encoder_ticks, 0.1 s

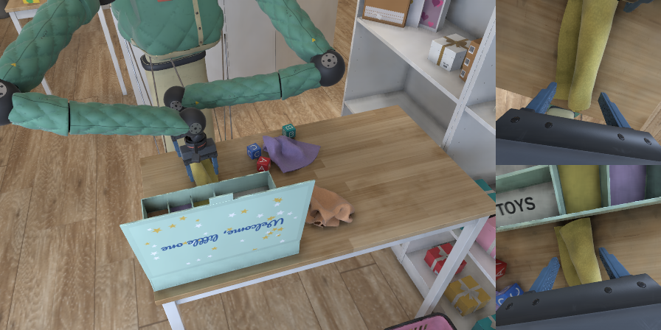R joints 76 42 -112 122 -123 68 94, 565 -118 51, 9 3 -100, -10 -99 -4, 75. L joints 63 15 -105 121 52 -90 107, 421 -115 49, 9 5 -99, -6 -100 -6, 79. Torso joints 836. Base. Camera 1492 -335 962, -67 28 -68, 42 91 -4
2911,2531,774,3438,650,2825,3120,75,2765,2223,851,3427,2639,1019,3269,79,836,0,0,2048

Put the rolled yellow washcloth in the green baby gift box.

2906,2516,768,3431,632,2845,3132,75,2755,2246,852,3442,2605,1044,3278,79,836,0,0,2048
